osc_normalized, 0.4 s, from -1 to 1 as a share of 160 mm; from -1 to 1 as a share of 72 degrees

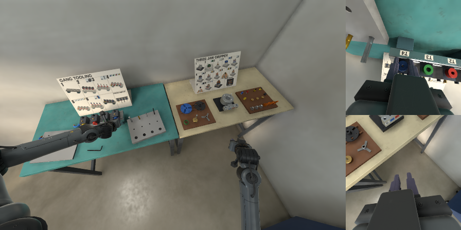R 531 -294 984, 61 -11 -79, -4 -99 11, 20. L 493 508 946, 62 35 -70, -49 87 0, 27. Base. Head 15 60. Camera 225 17 1675, 49 13 -86, 26 -97 0

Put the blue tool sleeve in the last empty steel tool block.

[0.000, 0.000, 0.000, 0.000, 0.000, 0.000, 0.57, 0.000, 0.000, 0.000, -0.001, 0.003, -0.001, 0.11, 0.000, 0.000, 0.000, 0.000, 0.000]
